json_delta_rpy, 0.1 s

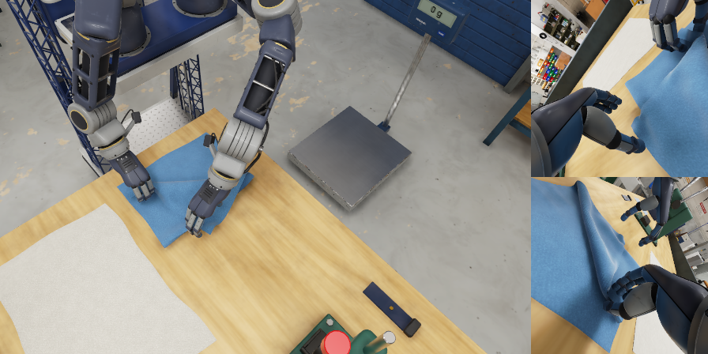R 562 -330 922, 0 0 -100, 100 -2 0, 21, tips 13 23 105, 17 56 106, 4 56 105, -11 56 103. L 733 -273 955, 0 3 -100, -10 99 3, 70, tips 12 2 104, 18 -81 106, 3 -81 105, -11 -81 102. Camera 1094 -492 1757, -36 41 -84, 68 73 6

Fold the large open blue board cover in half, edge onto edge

{"right": {"grip": 0.27}, "left": {"position": {"x": -0.7, "y": 0.3, "z": -9.9}, "grip": 0.59, "thumb": {"thumb_x": 0.0, "thumb_y": -4.5, "thumb_z": 0.0}, "index": {"index_x": 0.0, "index_y": 4.3, "index_z": 0.0}, "middle": {"middle_x": 0.0, "middle_y": 4.5, "middle_z": 0.0}, "ring": {"ring_x": 0.0, "ring_y": 4.5, "ring_z": 0.0}}}
